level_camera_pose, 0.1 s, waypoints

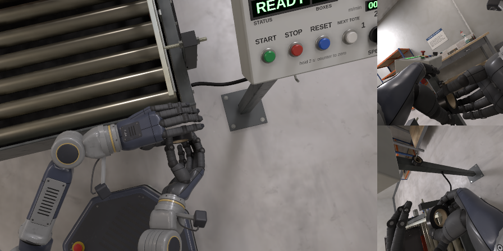R -29 805 92, -24 0 97, 69 71 17, 54, tips 15 12 124, 21 80 125, 4 83 125, -13 77 122, -28 78 109. L -30 785 103, 69 71 12, -67 70 -26, 96, tips 15 12 123, 21 -105 124, 4 -106 125, -13 -107 121, -28 -105 102. Camera 1107, -1 99 15, 100 1 0
R493701273476500597569571517054t500500500i500500500m500500500r500500500l500500500 L493696276569571512433570474096t500500500i500500500m500500500r500500500l500500500

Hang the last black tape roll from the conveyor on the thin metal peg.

R494701270476500597569571517040t501519497i498487499m500492499r500499500 L491695276569571512433569474096i500499501m500499500r500499500l500499499
